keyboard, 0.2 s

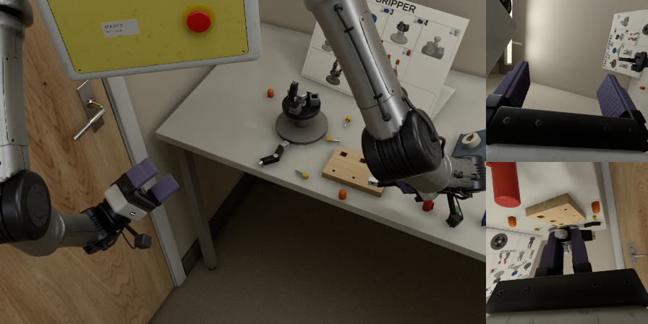R 295 1000 823, -49 71 51, -72 0 -70, 15. L -238 810 719, 82 -37 44, 20 90 39, 94. Base. Camera 1100, -6 73 68, 100 9 0

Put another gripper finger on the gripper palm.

R> x15 B -25 17 6.1
